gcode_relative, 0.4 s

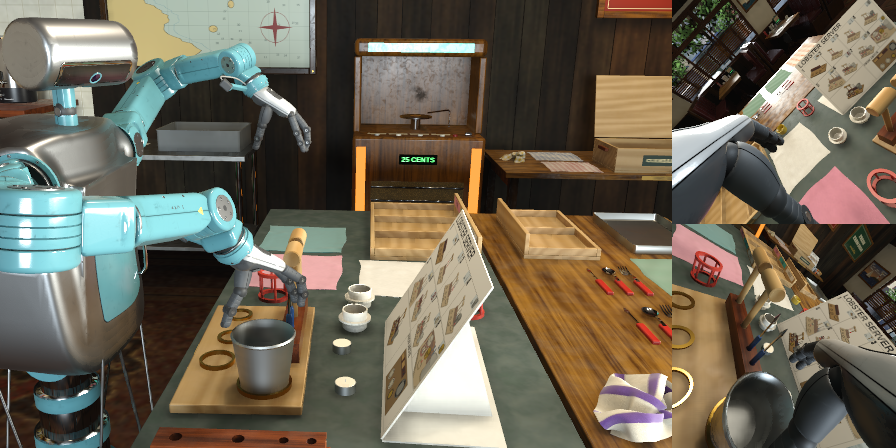R 431 -163 156, 0 1 -100, 75 66 0, 96, tips 15 -24 116, 21 118 117, 4 118 118. L 411 349 353, 0 0 -100, -99 15 0, 96, tips 15 12 123, 21 -106 124, 4 -106 125. Base. Camera 567 -1133 601, -1 96 -28, 100 2 1

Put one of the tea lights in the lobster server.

T1 G91 G1 X21.3 Y0.6 Z1.4 A0.0 B-0.1 C6.9 S96.0
T1 M100 (thumb) 0.1 12.3 6.3
T1 M100 (index) 0.1 -13.0 7.1
T1 M100 (middle) -0.1 -12.6 7.3
